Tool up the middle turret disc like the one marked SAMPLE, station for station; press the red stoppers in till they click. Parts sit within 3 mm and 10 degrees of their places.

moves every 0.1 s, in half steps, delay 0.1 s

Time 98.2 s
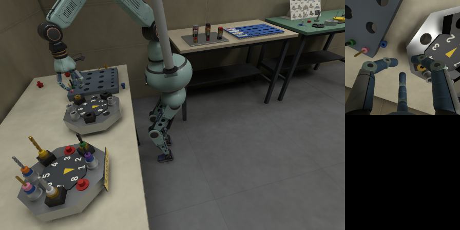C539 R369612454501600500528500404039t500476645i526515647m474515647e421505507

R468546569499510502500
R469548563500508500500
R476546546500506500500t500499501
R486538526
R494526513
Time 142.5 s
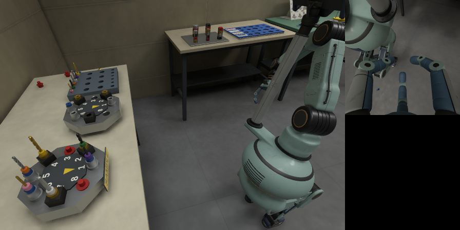C539 R632678486457575450474543587040t500472647i524514647m476514646e667568457

R498520499e501522498
R498514499
R500508500
hold
hold
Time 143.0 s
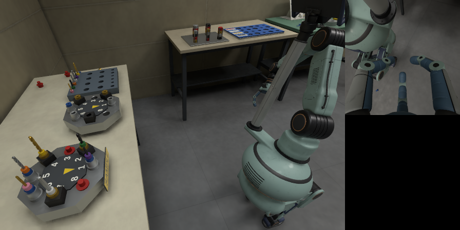C539 R631682486457575450474543586040t500472647i524514647m476514646e668573457

hold
B504504500
B512511500
B521518500
R503502503500500500500 B526522500
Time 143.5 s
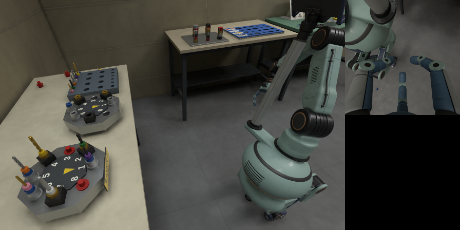C539 R633683489457575450474542587040t500472647i524514647m476514646e669573460

B524520500
B515513500
hold
R497498497
hold
